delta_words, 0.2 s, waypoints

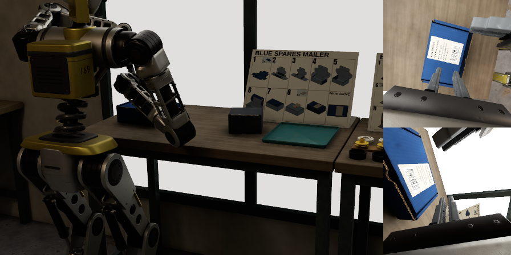R -143 391 1989, 49 26 83, 13 -96 23, 8. L -227 381 2086, 22 97 -13, -51 0 -86, 28. Base. Camera 541, -1 27 96, 100 3 0

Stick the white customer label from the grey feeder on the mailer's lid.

R right 30 up 12 near 1 tipaway 0 open 40 L left 21 up 13 away 16 tipaway 0 open 40
